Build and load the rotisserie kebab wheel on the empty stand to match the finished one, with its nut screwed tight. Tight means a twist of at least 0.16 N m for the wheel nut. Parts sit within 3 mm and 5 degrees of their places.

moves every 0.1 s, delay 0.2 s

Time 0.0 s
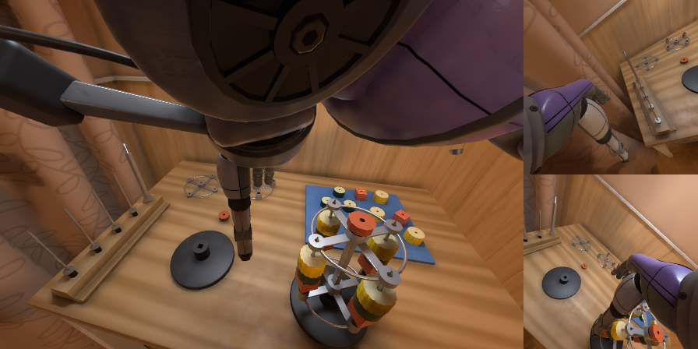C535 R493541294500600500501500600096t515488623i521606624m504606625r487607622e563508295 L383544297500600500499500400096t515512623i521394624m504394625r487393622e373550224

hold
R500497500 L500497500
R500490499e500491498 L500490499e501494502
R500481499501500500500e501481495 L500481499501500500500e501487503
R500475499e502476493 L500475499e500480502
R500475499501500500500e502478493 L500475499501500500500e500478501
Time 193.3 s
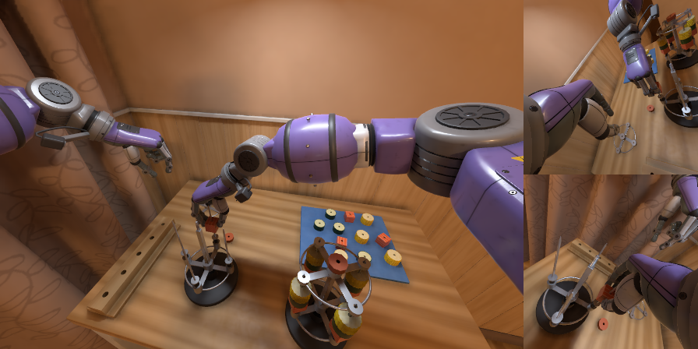C535 R470595332496600498402497520023t516528624i524567625m507567625r490543556e562530303 L436569352510599513408514464009t515471624i515435625m507457574r490460566e388522270

R499502500
hold
hold
Rt500505499i500498500m500498500
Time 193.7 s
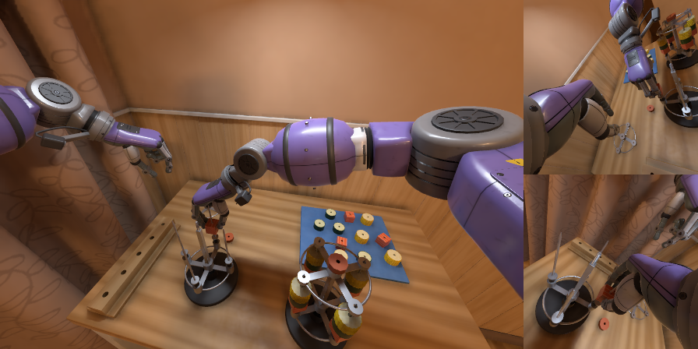C535 R469596332496600498402497520023t516528624i524567625m507567625r490543556e561531303 L435569352510599513408514464009t515471624i515435625m507457574r490460566e388522270

Rt500501500i500499500m500499500
Rt500499500i500501500m500501500
Rt500498500i500502500m500502500
Rt500498500i500503500m500502500
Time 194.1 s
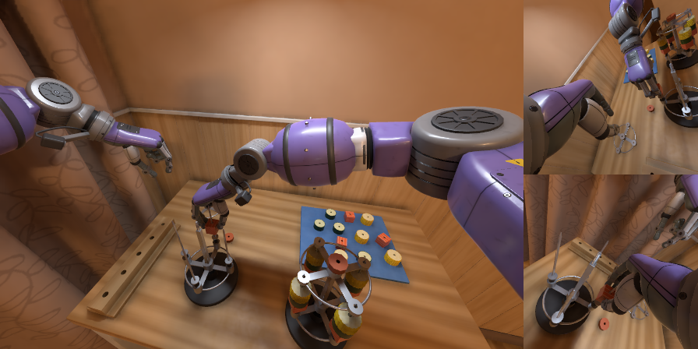C535 R469596332496600498402497520025t516527625i524567626m507568626r490543556e561531303 L436569352510599513408514464009t515471624i515435625m507457574r490460566e388522270

Rt500498500i500503500m500503500
Rt500492500i500507500m500507500r500498504
Ri500505500m500505500r500499505
Rr500499505
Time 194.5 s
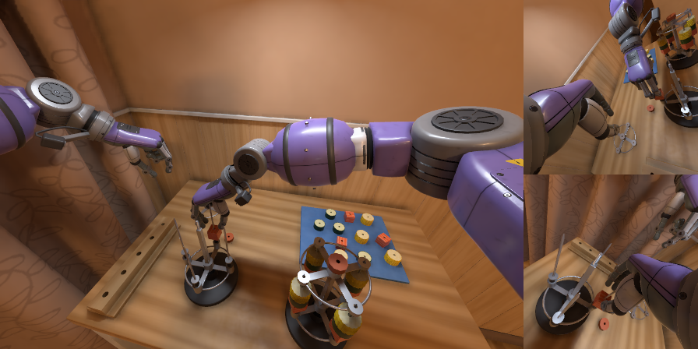C535 R469596332496600498402497520033t515524625i524572626m507572626r490543557e561531303 L436569352510599513408514464009t515471624i515435625m507457574r490460566e388522270

Rr500499505
Rr500499504
Rr500499503
Rr500499502
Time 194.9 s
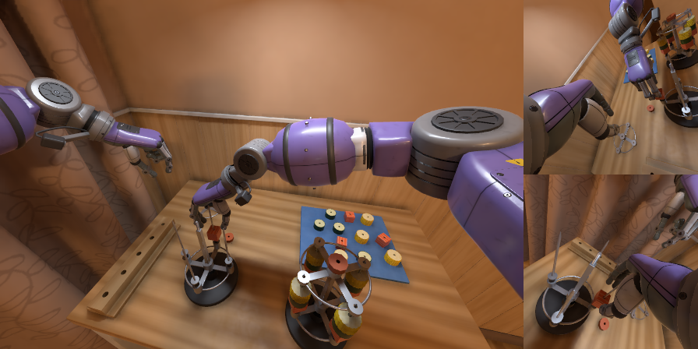C535 R469596332496600498402497520042t515518625i524575626m507575626r490541564e561531303 L436569352510599513408514464009t515471624i515435625m507457574r490460566e388522270

hold
Rr500500501
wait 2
R501496500
R501490500
R500484500e501488499
R500479499
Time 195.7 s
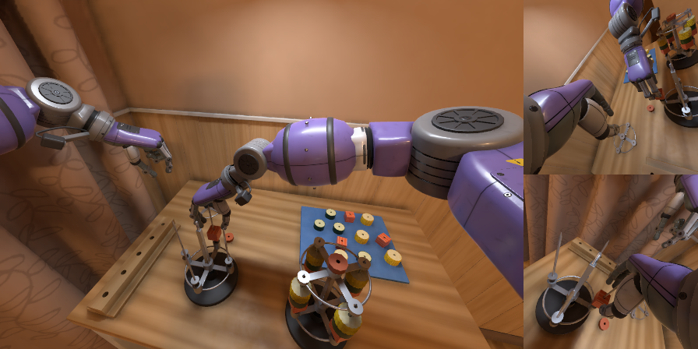C535 R470595332496600498402497520042t515518625i524575626m507575626r490540566e562530303 L436570352510599513408514464009t515471624i515435625m507457574r490460566e388522270

R500474499
R501467500
R501463499
R502461499e503479495
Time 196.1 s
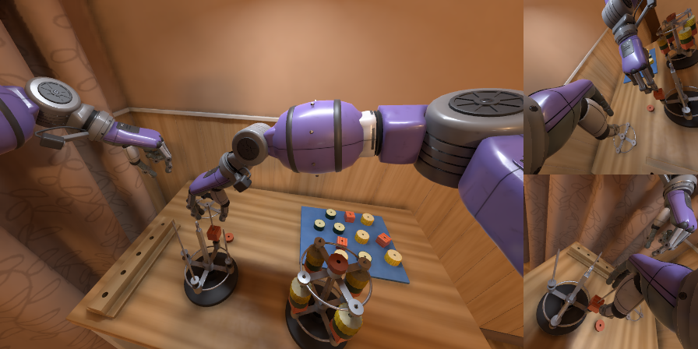C535 R470585332496600498402497520042t515518625i524575626m507575626r490540566e563523302 L435569352510599513408514464009t515471624i515435625m507457574r490460566e388522269

R514469503
R529483507500501499500
R540494509500502499500
R542500508500502499500e531501490
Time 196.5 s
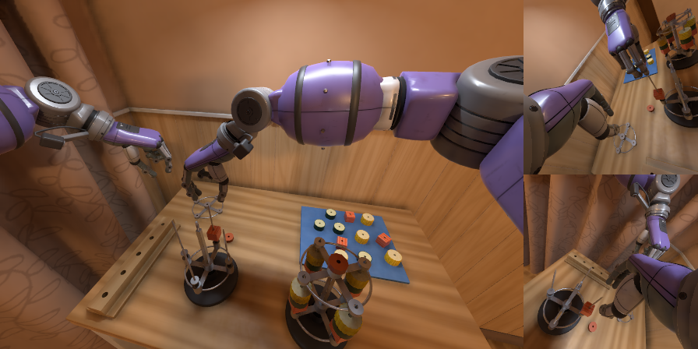C535 R474570332496600498402497520042t515518625i524575626m507575626r490540566e569517299 L435569352510599513408514464009t515471624i515435625m507457574r490460566e388522269

R542503507500502499500e531501488
R543503507501503498500
R543504507
R542503507500502499500
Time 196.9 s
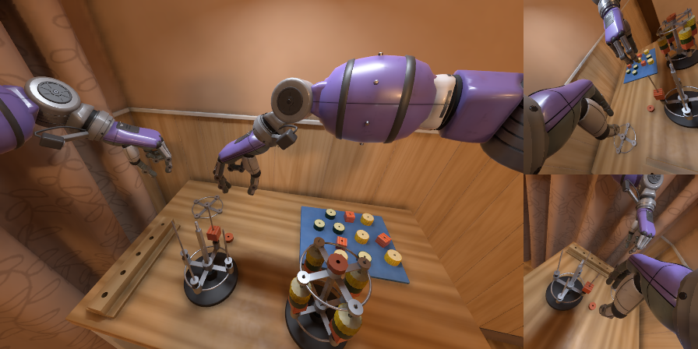C535 R492570336498600499403498524042t515518625i524575626m507575626r490540566e582518294 L435569352510599513408514464009t515471624i515435625m507457574r490460566e388522269

R542506506500502499500
R541510505500502499500e524506485
R539515504499502499500
R539517503500502499500
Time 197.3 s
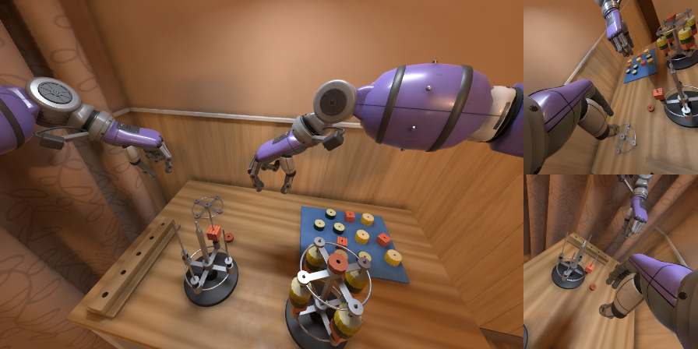C535 R511573338499600500404499527042t515518625i524575626m507575626r490540566e594522288 L436569352510599513408514464009t515471624i515435625m507457574r490460566e388522269

R539521502500502499500
R539522502500502500500
R539522501500503500500e518511483
R537520500e516508484
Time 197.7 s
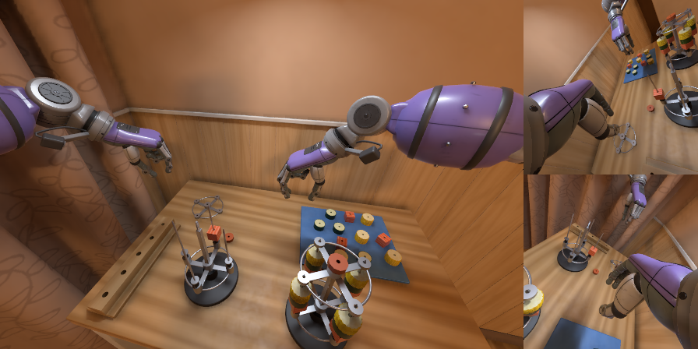C535 R526579340500600500404500529042t515518625i524575626m507575626r490540566e602526283 L436569352510599513408514464009t515471624i515435625m507457574r490460566e388522269

R538520500500502499500e515510484
R538523500499502499500e514512485
R536520500500502500500e512509485
R536524499500502500500
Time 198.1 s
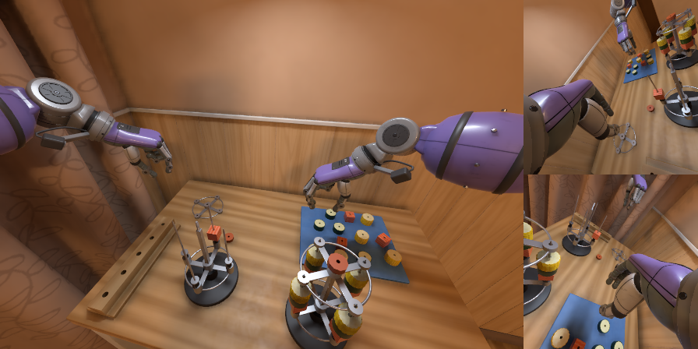C535 R545590340500600500406500533042t515518625i524575626m507575626r490540566e611533274 L436570352510599513408514464009t515471624i515435625m507457574r490460566e388522270

R530527500500502500500
R523533500
R513533501500501500500
R505530500
